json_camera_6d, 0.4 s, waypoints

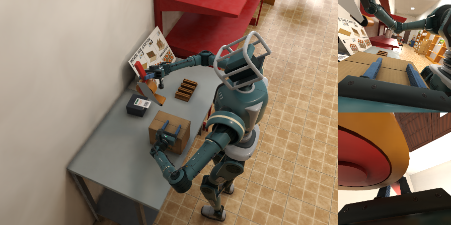R -134 -185 1608, -51 31 -80, 86 12 -50, 22. L 25 70 1734, 43 -70 58, 90 33 -27, 66. Base. Camera 2432, -1 -63 -78
{"right": {"position": [-0.134, -0.185, 1.608], "rotation": [0.064, 0.943, 0.328, 0.857, 0.116, -0.502], "gripper": 0.022}, "left": {"position": [0.025, 0.070, 1.734], "rotation": [-0.002, -0.640, -0.768, 0.904, 0.327, -0.274], "gripper": 0.066}, "base": [0.000, 0.000, 0.000]}

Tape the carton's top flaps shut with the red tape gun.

{"right": {"position": [-0.120, -0.174, 1.596], "rotation": [-0.148, 0.929, 0.339, 0.909, 0.263, -0.325], "gripper": 0.000}, "left": {"position": [0.024, 0.074, 1.738], "rotation": [0.009, -0.651, -0.759, 0.908, 0.323, -0.267], "gripper": 0.066}, "base": [0.000, 0.000, 0.000]}
